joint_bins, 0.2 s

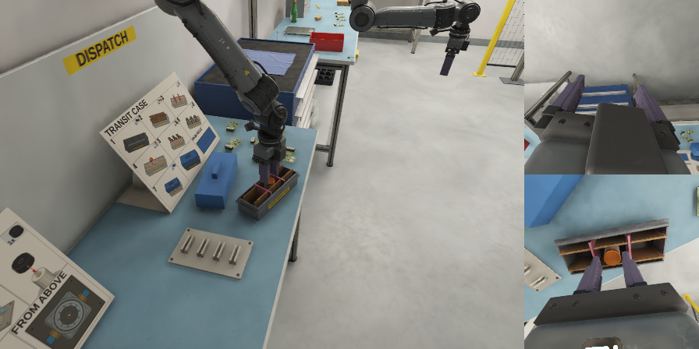R joints -54 59 -2 105 -34 -31 80, 105 -460 90, 0 0 -100, 12 99 -1, 38. L joints 7 3 12 93 9 -101 -21, 461 363 211, 0 0 -100, 0 -100 0, 94. Torso joints 732. Base. Camera 465 -1112 708, -39 66 -64, 86 51 -1

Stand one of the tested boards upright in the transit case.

134 148 104 129 143 134 144 103 128 128 128 128 128 128 128 255 128 128 128 128
